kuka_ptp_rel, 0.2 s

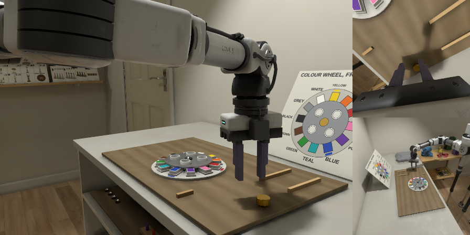R joints 81 86 -96 105 85 -85 -50, 672 -231 69, 0 0 -100, 96 -27 0, 37. Torso joints 654. Base. Camera 285 -664 273, 45 88 -15, 89 -46 -3

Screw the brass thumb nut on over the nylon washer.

PTP_REL {A1 0.71, A2 0.36, A3 -0.61, A4 -2.61, A5 0.47, A6 0.85, A7 -18.00}
SET_torso({t1 -2.0})
